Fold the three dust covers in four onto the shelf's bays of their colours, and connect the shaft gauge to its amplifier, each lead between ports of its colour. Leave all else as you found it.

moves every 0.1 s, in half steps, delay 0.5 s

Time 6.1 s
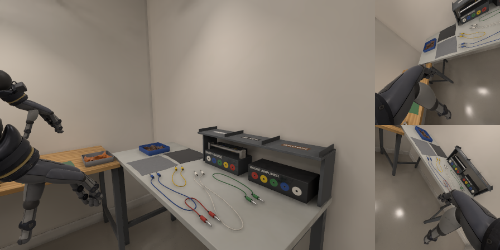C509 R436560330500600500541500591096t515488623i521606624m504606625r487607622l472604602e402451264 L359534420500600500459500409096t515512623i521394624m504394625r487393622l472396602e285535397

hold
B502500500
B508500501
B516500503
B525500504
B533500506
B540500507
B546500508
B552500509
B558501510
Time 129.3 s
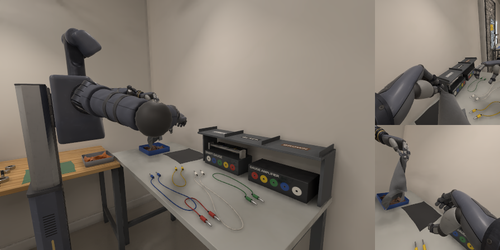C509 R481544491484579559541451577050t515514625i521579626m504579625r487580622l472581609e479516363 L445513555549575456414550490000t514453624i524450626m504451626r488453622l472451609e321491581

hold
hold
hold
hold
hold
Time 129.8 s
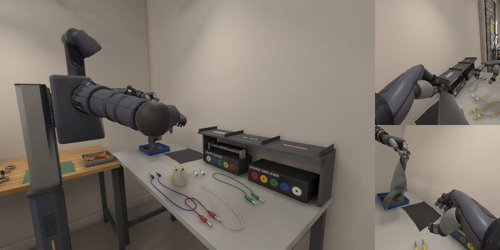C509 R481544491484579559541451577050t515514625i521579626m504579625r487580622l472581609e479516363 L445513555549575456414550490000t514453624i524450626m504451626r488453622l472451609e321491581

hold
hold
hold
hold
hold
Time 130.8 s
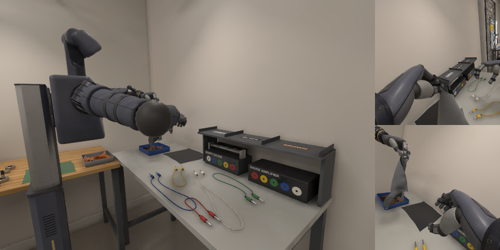C509 R481544491484579559541451577050t515514625i521579626m504579625r487580622l472581609e479516363 L445513555549575456414550490000t514453624i524450626m504451626r488453622l472451609e321491581

hold
hold
hold
hold
hold
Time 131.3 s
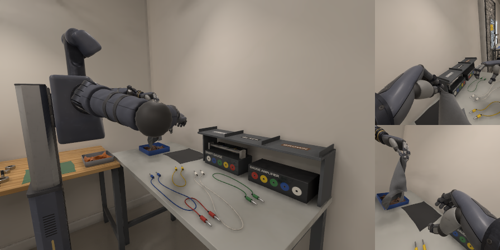C509 R481544491484579559541451577050t515514625i521579626m504579625r487580622l472581609e479516363 L445513555549575456414550490000t514453624i524450626m504451626r488453622l472451609e321491581

hold
hold
hold
hold
hold
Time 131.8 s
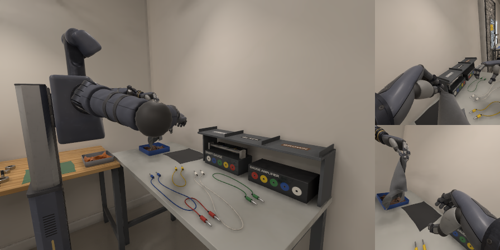C509 R481544491484579559541451577050t515514625i521579626m504579625r487580622l472581609e479516363 L445513555549575456414550490000t514453624i524450626m504451626r488453622l472451609e321491581

hold
hold
hold
hold
hold
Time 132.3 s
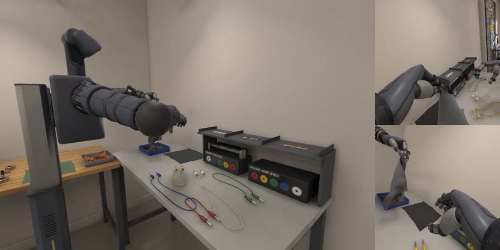C509 R481544491484579559541451577050t515514625i521579626m504579625r487580622l472581609e479516363 L445513555549575456414550490000t514453624i524450626m504451626r488453622l472451609e321491581

hold
hold
R491510508502504506500t500505500i500495500m500495500r500495500l500495500
R482522516503510513500i500497500m500498500
R479528521505514517500t500503500i500497500m500497500r500497500l500497500
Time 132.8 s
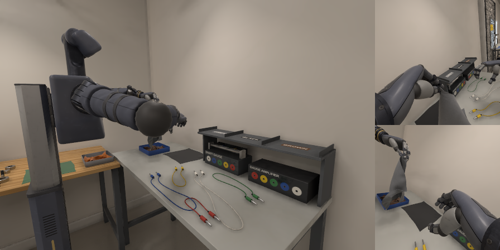C509 R481544491484579559541451577050t515514625i521579626m504579625r487580622l472581609e479516363 L445513555549575456414550490000t514453624i524450626m504451626r488453622l472451609e321491581

R479530524506516519500t500504499i500497499m500498499r500499500
R476532527504518520500t500511498i500494499m500496499r500499500
R471532528506518522500t499500500i500499500m500499500
R468532531506520522500
R470534532506520524500e474580540
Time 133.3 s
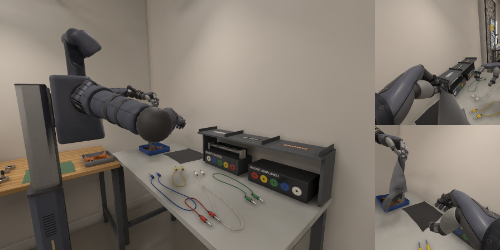C509 R478547494481576562549453573043t515518625i521576626m504576626r487576622l472577609e478523366 L445513555549575456414550490000t514453624i524450626m504451626r488453622l472451609e321491581

R471534534506520524500t500498500i500501500e468578539
R473538532506520524500i500501500e458580540
R470536532506522524500e451580541
R470534532506522524500
R470532532506520524500
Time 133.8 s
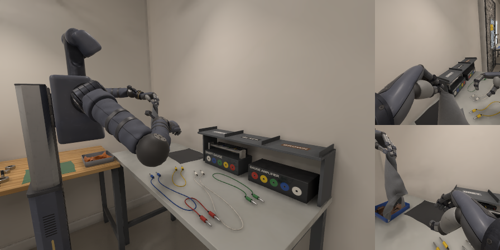C509 R470556502477568570570462560039t515520624i521573625m504574625r487575622l472577609e473544374 L445513555549575456414550490000t514453624i524450626m504451626r488453622l472451609e321491581

R467534532507520523500
R467536529506520522500
R470536527506518522500
R473532527504516520500
R476528527504516520500
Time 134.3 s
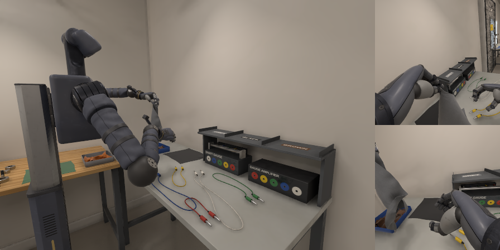C509 R462564511477559578587477543040t515519624i521574625m504574625r487575622l472577609e460564385 L445513555549575456414550490000t514453624i524450626m504451626r488453622l472451609e321491581

R477524523503516519500e446528532
R479520519503514516500e453520526
R487512512502508509500
hold
hold
